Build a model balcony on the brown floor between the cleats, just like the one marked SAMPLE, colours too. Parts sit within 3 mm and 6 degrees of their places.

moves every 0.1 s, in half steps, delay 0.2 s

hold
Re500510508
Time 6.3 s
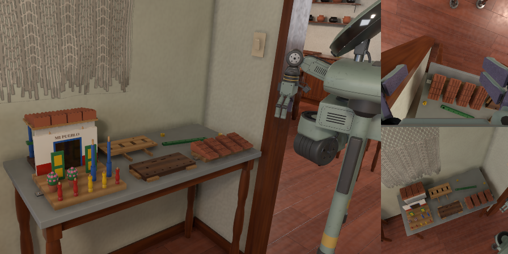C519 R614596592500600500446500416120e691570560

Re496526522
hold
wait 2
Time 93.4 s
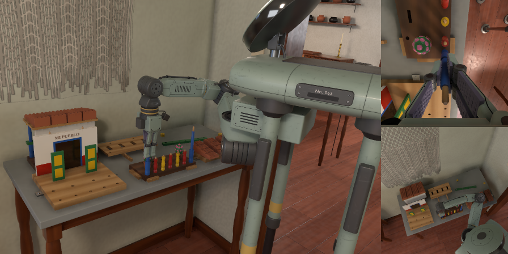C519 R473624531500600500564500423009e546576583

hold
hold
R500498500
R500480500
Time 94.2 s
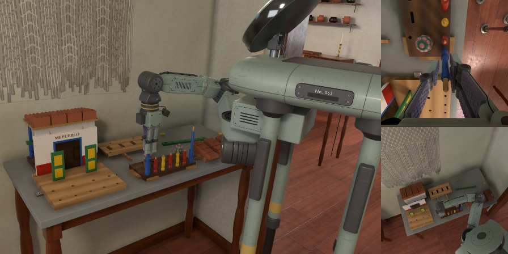C519 R473618531500600500564500423019e546574583

R504416507501500498514e500462485
R510438528e517480493
R519466554500502500500
R530494582500504500500e566506501
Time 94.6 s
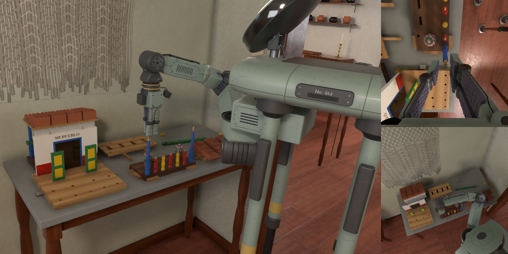C519 R474601532500600500564500423022e546567580

R535512600500506500500e582506498
R537522605500506500500e580514497
R539528608500506500500e581506489
R539532606501506498500e572510488
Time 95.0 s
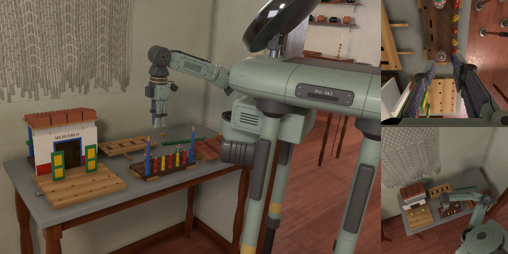C519 R480600549500600499561500421033e558567580

R540534604502506499500e561518491
R538540603502506501500e554508487
R537542605502506501500e550506486
R538542603502506501500e538518493
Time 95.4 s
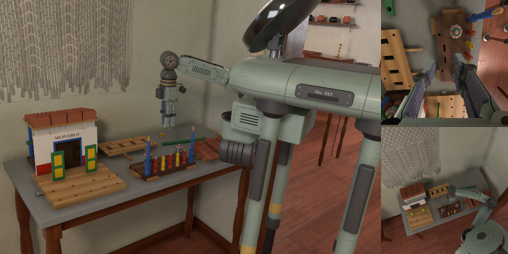C519 R488607571500600499558499419033e573570578

R535544600502506501500e529532500
R535548600502506501500e522534503
R536550601502506501500e516532503
R535552600502506501500e511532503
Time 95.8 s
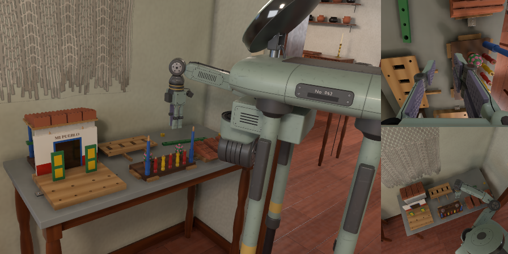C519 R495616592500600499555499416033e581574577

R533552598502506499500e505530506
R533556598502506499500e502534507
R532556593502506501500e498532508
R529558584502504501500e496532507
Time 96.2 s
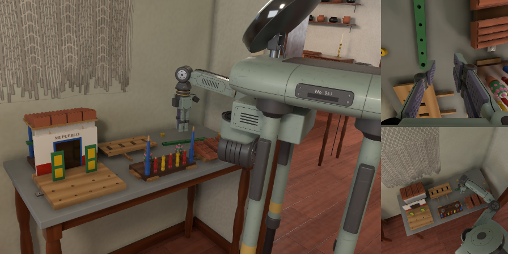C519 R503626613500600499551499414033e584581578

R523556570502504501500e494528507
R515548546
R505532525
R500518508
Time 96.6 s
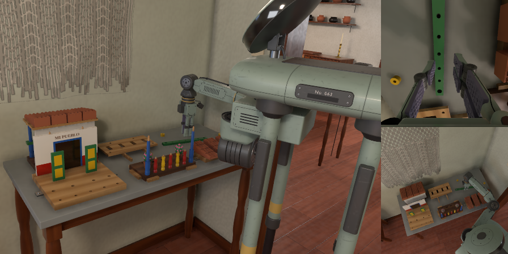C519 R509638629500600499548499412033e583588579

hold
hold
R500500500
R499502502
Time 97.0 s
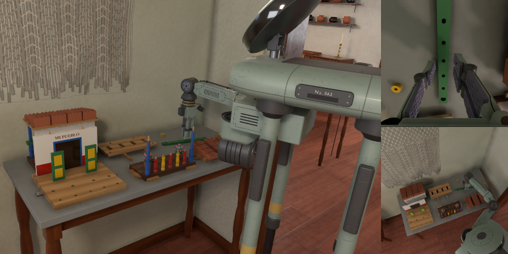C519 R509641631500600499548500412033e583590580

R499510502
R499520504
R499530502
R499532502
R500522500
